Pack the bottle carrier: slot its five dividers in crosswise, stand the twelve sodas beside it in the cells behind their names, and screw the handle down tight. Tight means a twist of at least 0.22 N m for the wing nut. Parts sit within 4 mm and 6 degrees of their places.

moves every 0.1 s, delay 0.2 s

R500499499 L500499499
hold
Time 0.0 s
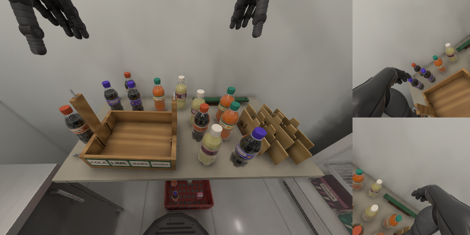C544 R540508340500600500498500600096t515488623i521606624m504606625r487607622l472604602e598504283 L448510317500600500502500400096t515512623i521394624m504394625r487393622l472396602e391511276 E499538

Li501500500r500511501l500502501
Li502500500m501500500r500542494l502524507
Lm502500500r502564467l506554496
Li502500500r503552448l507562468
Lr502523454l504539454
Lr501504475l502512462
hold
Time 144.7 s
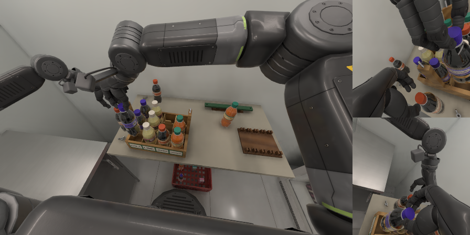C549 R453570326500600500414500550019t515529624i524563625m506563625r490543556l478542551e553517306 L430590350501600500423500436034t515478624i524429626m506429626r490459566l478461560e369550272 E507550

hold
hold
hold
hold
hold
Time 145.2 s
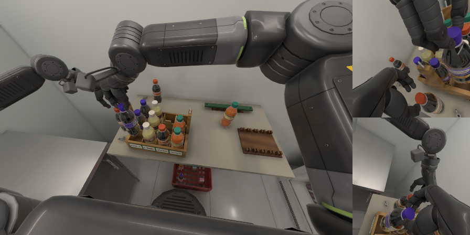C549 R453570326500600500414500550019t515529624i524563625m506563625r490543556l478542551e553517306 L430590350501600500423500436034t515478624i524429626m506429626r490459566l478461560e369550272 E507550

R502504499501500500500
R503511499502500500500e500511505
R503518499e501520508
R503523499e501527510
R503526499e500530510
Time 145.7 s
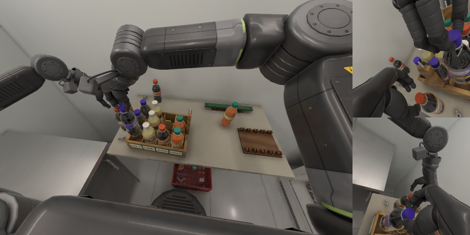C549 R453572326500600501414500550019t515529624i524563625m506563625r490543556l478542551e554518306 L430590350501600500423500436034t515478624i524429626m506429626r490459566l478461560e369550272 E507550

R502527498e500532509 L501500498
R502528497e499533508 L501507497
R501528498 L501514497t500498500i499504500m500503500
R501524498501500500500e499524504 L502516497i499502500m500502500
R502520498t501514496i499493498m500493497e500523503 L503515498t501493499i499504499m500504499r500500499l501499498
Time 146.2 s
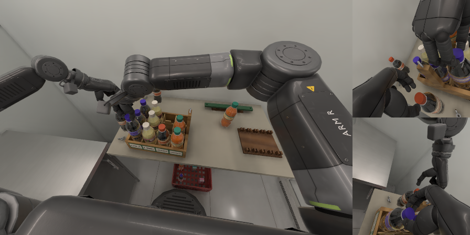C549 R454586326500600501414499550019t515529624i524563625m506563625r490543556l478542551e555533311 L430591350501600500423500436034t515478624i524429626m506429626r490459566l478461560e368551271 E507550

R502511499t500505499i499498499m500498499e499518502 L503510498500500501500t500497500i500505500m500505500r500500501l501500500
R501504500t500499500i500501500m500501500 L502504498t500497500m500505500
Rt500499500m500501500 L502501498t500503500i500504500m500505500r500500501l500500501
R501501499t500499500i500502500m500502500 Li500506500m500505500
Rt500498500i500503500m500503500 Lt500502500i500506500m500500499
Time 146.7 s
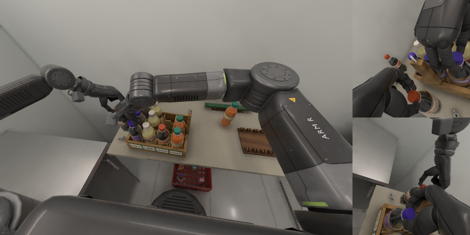C549 R454594326500600502414499550021t515527624i524564625m507564625r490543556l478542551e555543313 L431598350500600500423500436024t515474624i524435626m506435625r490459566l479461560e368551271 E507550

Rt500495500i500506500m500507500r500499501l500499501 Li500505500m500499500
Rt500495500r500498504 Lt500492499i500502499m500503499r500500499l500500499
Rt500497500m500504500l500499504 Lt501484497i499504498m499507498r500500497l500500497
R501492499r500499507l500499504 L501491499t501489498i499502498m500505498l501500497
R502480499l501499506 L501477500t501490498i499505498m500505498r500500497
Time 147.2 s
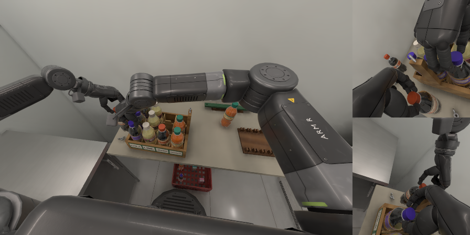C549 R454595326500600502414499550030t515524624i524569625m507569625r490542557l478541551e555543313 L431598350500600500423500436024t515477624i524440626m506436625r490459566l479461560e368551271 E507550

R507472501i500501500r500500504 L504461504t501489498i499506498m500506498r500500497l501499497
R517471503r500500502l500500503 L508450508t501487497i499507498m499507498
R530476508500502501500r500500502l500500502 L513445511t502485496i499508497m499508497r500500497e510489522
R542480513500505501500 L516444514t502483495i498509497m500509496r500500497l500500498e512485526
R549485516500506500500 L519443514t502482495m500509496l500500498
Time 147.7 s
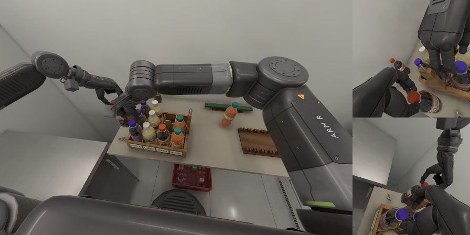C549 R457586327500600502414499550035t515522624i524571625m507572625r490541565l479540558e558539312 L432586351500600500423500436020t515474624i524439625m506438625r490459561l479460555e370550275 E507550

R551490517499507500500 L522442512r500499497l500500498
R552495517499507500500e542498490 L528445509t501482495l500499498
R553497516499507499500 L536450507
R554498514500507499500 L544458502r499499499
R555498513500507500500 L550468497501500500500
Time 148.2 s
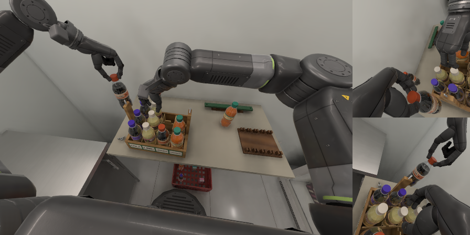C549 R477580334499600502419498558035t515522624i524571625m507572625r490541566l479539559e578537309 L440561357500600500423500436020t516473624i523439625m506438625r490459558l479460553e378542289 E507550

R556498513500507500500 L555479491e524482522
R555498512500507500500 L557488487r500499499l500499499e524484520
R555500511499507500500 L556497482e522488517
R555503511499508500500 L552507477e520495516
R555505511500508499500 L546516474e515498512
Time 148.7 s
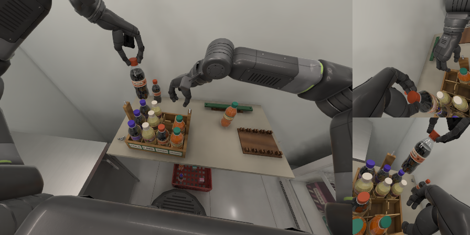C549 R506580343500600502427499568035t515522624i524571625m507572625r490541566l479539559e599539299 L466545357500600500423500436020t516473624i523439625m506438625r490458557l478459551e390532303 E507550

R554507511500507499500 L539525473
R554509511500507500500 L528535473
R553508510500507500500e525506474 L516542474
R553507511500507500500 L505541476
R553508513500507500500 L499533480
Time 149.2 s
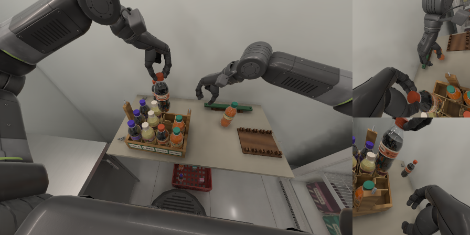C549 R531582348500600501436499577035t515522624i524571625m507572625r490541566l479539559e615543287 L486553346500600501423500436020t516473624i523439625m506438625r490457556l478458551e397532309 E507550

R552509514499507500500 L497521487t500482495i499509497
R551510513499507499500 L498509494
R546509510500506499500
R538506506500505500500
R525502502500503500500e506500490
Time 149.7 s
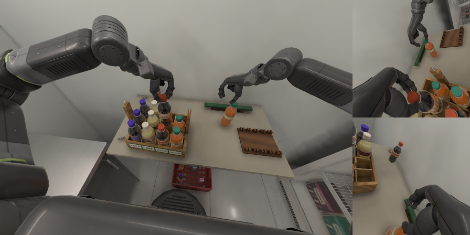C549 R560587356500600500447500585035t515522624i524571625m507572625r490541566l479539559e624546276 L488570337500600501423500436020t515473624i524439625m506438625r490457556l478458551e393538307 E507550

R511500500
R502499499
hold
hold
hold
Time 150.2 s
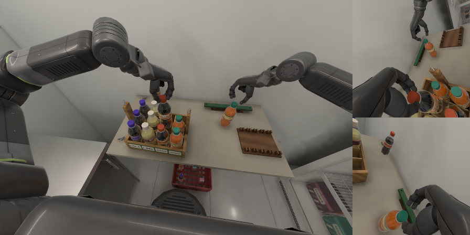C549 R572590358500600500451500587035t515522624i524571625m507572625r490541566l479539559e626547272 L488570337500600500423500436019t515473624i524439625m506438625r490457556l478458551e393539307 E507550

hold
R498499499
R497499499 L498498498
hold
hold
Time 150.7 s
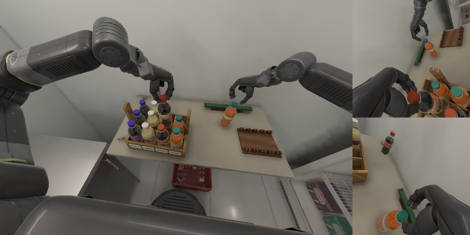C549 R571590358500600500451500587035t515522624i524571625m507572625r490541566l479539559e627547272 L488570337500600500423500436019t515473624i524439625m506438625r490457556l478458551e393539307 E507550

hold
hold
L501509499
L502521499500500501500
L501528499e499510501
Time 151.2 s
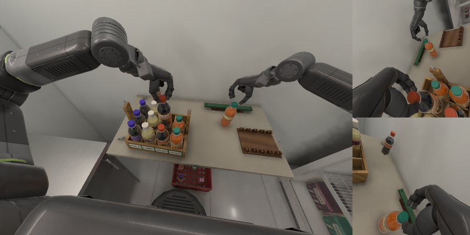C549 R571590358500600500451500587035t515522624i524571625m507572625r490541566l479539559e626547272 L488570337500600500423500436019t515473624i524439625m506438625r490457556l478458551e393539307 E507550

L500529498e499510500
R500506499 L499531498e497513499
R500513498t500503500i500499500m500497500 L499534497e497515499
R501518497t500505500i500496500m500495500 L500531497
R501516498m500495500 L500525498t501486496i499506498m500507497
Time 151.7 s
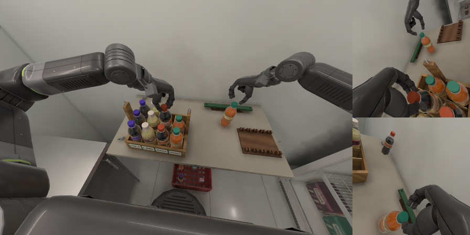C549 R571590358500600500451500587035t515522624i524571625m507572625r490541566l479539559e626548272 L488584337499600500423499436019t515473624i524439625m506438625r490457556l478458551e392544307 E507550

R501510498t500504500i500496500m500495500 L500515499t500495499i500502499m500502499
R501505498t500504500i500497500m500495500 L500507499t500501500i500499500m500499500
R500501498i500497500m500495500 Lt500501500i500499500m500499500
Rt500499500i500497501m499500500 Lt500502500i500498500m500498500
Ri500496500m500501499 L499500499t500502500i500498500m500498500
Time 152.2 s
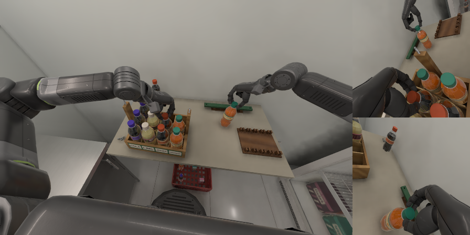C549 R572597357500600500451500587024t515527624i524567625m507565626r490541566l479539559e627550271 L489595337499600500423499436021t515474624i524438625m506437625r490457556l478458551e392549307 E507550

Ri499495500 Lt500505500i500492500m500493500r500501501l500501501
Rt500504499i499498499m500497499 Lm500493500r500503503
Rt501511498i499497499m500494499r500500498l500500498 Lt500502500i500494500r500502506l501502505
Rr500500497 Lt500495500i500502500m500502500r500501509l501502508
Rt501511498i499495499l501500497 L499498497i499502500
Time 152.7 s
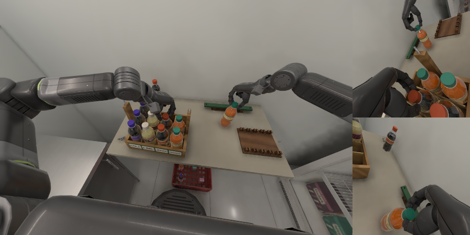C549 R572598357500600500451500587023t515526624i524563626m506565625r490541566l479539559e627550271 L489595337499600500423499436033t515479624i524431625m506431625r490459557l478459551e392549307 E507550

Rt501512497i499494498m499494497r500500497 L499497495500500499500t501490498i499505499m500505498r500499502l500500502
Rt501513496i499493498m499492497r500500497l501501498 Lt500496500i500503500m500504500r500500501l500500501
Rl500500498 Lt500497500i500504500m500505500l500500501
Rr499500497l500500498 Lt500504501i500498501m500500501
Rl500500498 Lt501495499i500501500m500501499
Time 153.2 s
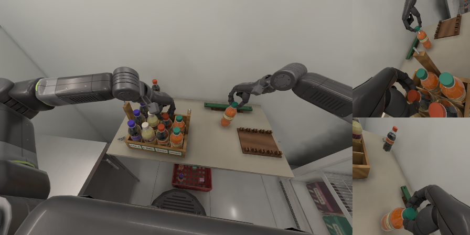C549 R572598357500600500450500587020t515528624i524563625m506564625r490541562l479539556e627550271 L488595336500600500423500436024t515472624i523433625m506433624r490459565l479461558e391549307 E507550

Rr500501497l500501498 Lt501487496i499505498m500504497r500500497l500500497
Lt502481494i499509497m500507496l501500497
Lt501484495m500508497r500500497
Rr500501498l500501498 Lt501483495i499509498m499509497r500500497l501499498
L499497499l501500498
L499495499r500500497l500500498
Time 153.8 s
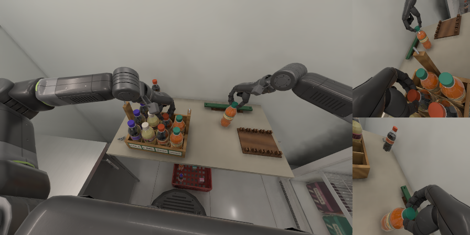C549 R572598357500600500450500587020t515528624i524563625m506564625r490541558l479541553e627550271 L488595336500600500423500436020t515470623i523435625m506435624r490460563l479461557e391549307 E507550

Lr500500497l500500498
hold
Lr500499497l500499498
hold
L500498499
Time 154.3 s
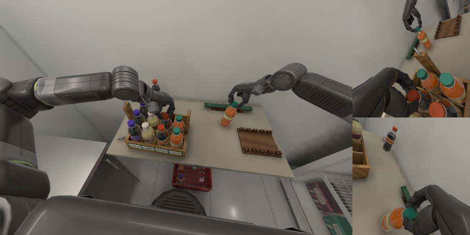C549 R572598357500600500450500587020t515528624i524563625m506564625r490542556l478542551e627550271 L488594336500600500423500436020t515470623i524435625m505436624r490460559l479460554e391549307 E507550

Lr499499499l500499499
hold
L499499501500500499500
L498500502500500498500t501484495r500499499
Rt500513497r499501499 L497501502t501493498i499504499m500504499r500499500
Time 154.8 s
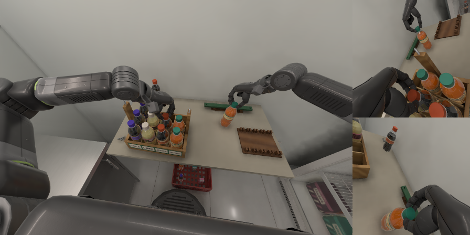C549 R572598357500600500450500587020t515528624i524563625m506564625r490542556l478542551e627550271 L488594336500600500423500436020t515470623i524435625m505436624r490459557l478459552e391549307 E507550

L498501500t500501500i500499500m500499500r500501500
L499501499r500501500
Lt500501500i500498500m500498500
Lt500502500i500498500m500498500
Lt500503500i500497500m500497500
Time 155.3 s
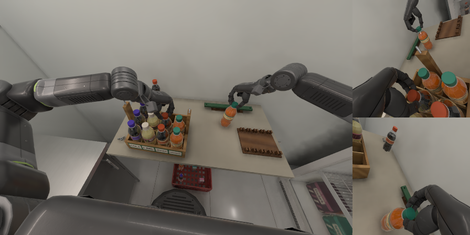C549 R572598357500600500451500587020t515528624i524563625m506563625r490543556l478542551e627550271 L488595337502600500423501436023t515472624i524434625m505434625r490459557l478458552e390550306 E507550

Lt500504500i500497500m500496500
Li500497500m500497500r500501502l500501501
R498496499 L499495499r500501503l500500503
R495487498 L499485500t500502500m501499500r500500507l500501503
R489479497501499500500 L498478504t500502501i500499500r500500506l501503504
R478474496501497500500t500516495i499493498m500491496 L494480514501500500500l501502504
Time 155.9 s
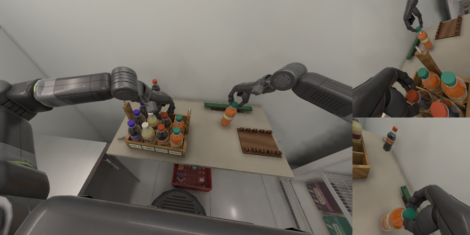C549 R571597357500600499451500587020t515528624i524563625m506564625r490543556l478542551e627550271 L488594337501600500423501436032t515476624i524429625m505430625r490460559l478459553e390550306 E507550

R466476495500496500500t501518495i499492498m500490496 L489485527502500502500r500500502
R456475495500495500500t501519494m500490495e487486519 L485490541504500504500r500500502
R451476495500494500500 L484494551506500505500r500500502l500500502e507496506
R450476495500494500500 L484497555507500505500e510495508
R449477495500494500500 L483498556507499506500
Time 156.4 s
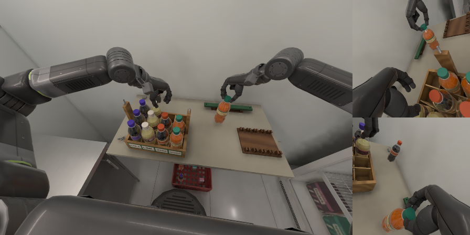C549 R557585355500600500445500584019t514529624i524563625m506563625r490543556l478542551e623546277 L483586350498600504423501436034t515478625i524429625m506429625r490460565l479461558e391546306 E507550

R448480493500494500500 L483499555507499506500
R447481492500494500500 L482499556508500506500
R447482492500494500500 L482500556508500506500
R447483493500494500500 L483501556508500506500
R449485494501494501500 L486503555507500506500e524500515
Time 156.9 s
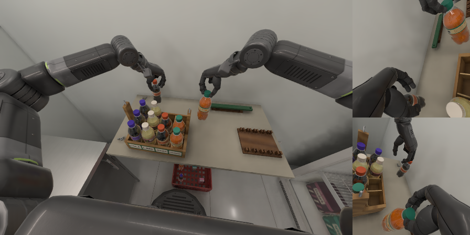C549 R531576353500600500437500578019t514529624i524563625m506564625r490543556l478542551e612539289 L474586379488598515423500436034t515478625i524429625m506429625r490460566l478461559e397546311 E507550

R455486494501495501500 L490505551507500506500
R463489495500496500500 L494507542506500505500
R474492496500498500500 L497508529505500503500
R487495497t503518494i498492497 L499505514
L501501503502500501500
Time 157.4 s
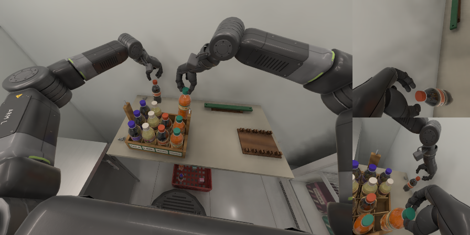C550 R508571350500600500430500572019t514529624i524563625m506564625r490543556l478542551e597535299 L468590404479595524423499436034t515478625i524428625m506429625r490460566l478461559e409547318 E507550

hold
L502498498
R501498499
hold
hold
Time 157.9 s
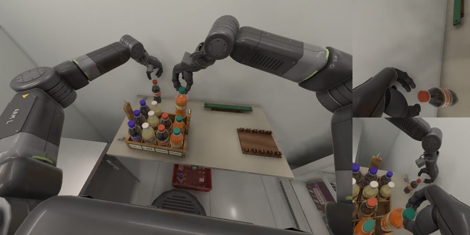C549 R506571350500600500430500572019t515529624i523563625m506563625r490543556l478542551e595534301 L468591407478594526423500436034t515478625i524428625m506429625r490460566l478461559e411548319 E507550

R501498499
hold
hold
Rt500518495
hold
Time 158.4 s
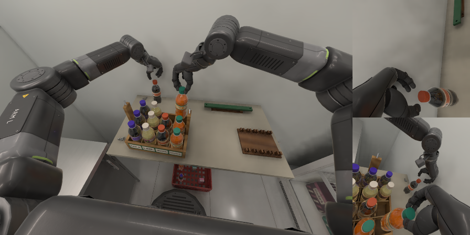C550 R506571350500600500430500572019t515529624i523563625m506563624r490543556l478542551e595535301 L468591407478594526423500436034t515478625i524428625m506429625r490460566l478461559e411548319 E507550

hold
hold
hold
R502505496499499501500e502503499
R504513494497499501500e503506499
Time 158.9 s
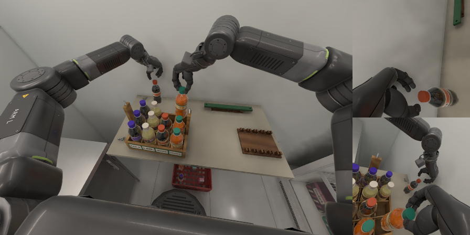C550 R506571350500600500430500572019t514529624i523563625m506563624r490543556l478542551e595535301 L468591407478594526423500436034t515478625i524428625m506429625r490460566l478461559e411548319 E507550

R504521494e505511499
R502523496e504512500
R501525498e502512501
R500526499 L501500499
R500528499 L501507499
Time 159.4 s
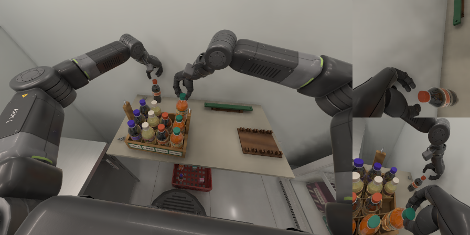C550 R507579349499600497430501571019t514528624i523563625m506563624r490543556l478542551e596537301 L468590407478594526423500436034t515478625i524428625m506429625r490460566l478461559e411548319 E507550

R501528499 L501514498t500496500i500503500m500502501
R502524499 L501518497t500495500i500505500m500504501
R501518499t501514496i499494498m500492497 L500516496t500494500i500505500m500504500e499504500
R501510499t500505499i500498500m500497499 L500510497t500495500i500505500m500506500
R501504498t500499500i500501500m500501500 L500503498t501500500i500505500m500506500
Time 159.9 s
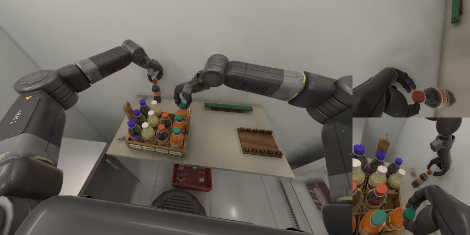C550 R507592349499600497430501571019t514528624i523563625m506563624r490543556l478542551e597545301 L469595407478594526423500436029t515475625i524431625m506431626r490460566l478461559e411550319 E507550

R501501498t500499500m500501500 L501500498t500501500i500501500
Rt500498500i500502500m500502500 Lt501495499i500502499m500501499
Rt500498500i500503500m500502500 Lt501485497i499504499m500503498r500500498l500499499
Rt500495500i500506500m500506500r500499501l500499501 Lt502479494i499508498m500506497r500500497l501500497
Rm500507500r500499502 Lt501485496i499507498m500506498l501499497
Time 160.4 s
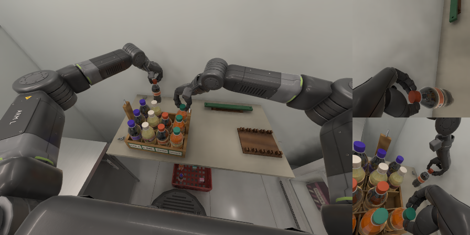C549 R507594349499600498430501571023t514526624i524565625m506565625r490543556l478542551e597546301 L468597407478594526423500436023t515474625i524435625m506436626r490460566l478461559e410550319 E507550

Rt501497500i500504500m500506500r500500505l501498505 Lt501485495i499509497m499508497r500500497
Rm500502500r500499504l501499504 Lt501484495i499510497m499509497r500500497l501499498
R500498498r500499507 Ll500500498
Rm500499500l501498503 L500499499t502483495r500500497l500500498
Rr500499505l501499503 Lt502482495l500500498
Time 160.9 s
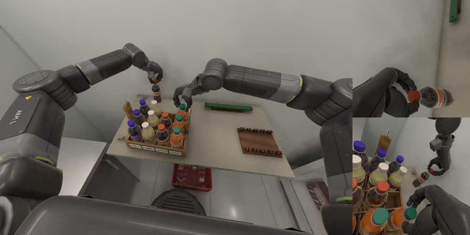C549 R507595349499600497430501571035t515522624i524571625m506573625r490541560l478540555e597546301 L468598407478594526423500436020t515471624i524436625m506436625r490460561l479460555e411550319 E507550

Rr500500502 Lr500499497l500499498
Rr500500501
Rl500500501 Lt502481494i498510497m500509496r500499498l500499498
R501492499t500496500i500505500m500504500 L502494497r500499498
R502480499500501500500l500500501 L503484493t502480494
R507473504500504500500 L509474486r499499499l500499499
